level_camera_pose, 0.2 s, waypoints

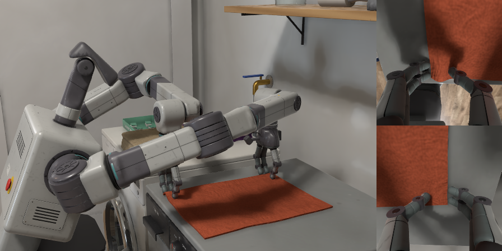R 246 560 1418, 2 100 -4, -40 4 92, 35, tips 0 -26 145, 12 25 146, -12 25 146. L -61 560 1283, 1 100 -4, 40 -4 -91, 35, tips 0 27 145, 12 -26 146, -12 -25 146. Camera 578, -1 27 96, 100 2 0
R561640604502600496460504592035t500500500i500500500m500500500 L485640571501600496540496409035t500500500i500500500m500500500

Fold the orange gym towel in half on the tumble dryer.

R562641604501600496460504592027t500505500i500496500m500496500 L485641570501600496540496408028t500496500i500504500m500504500
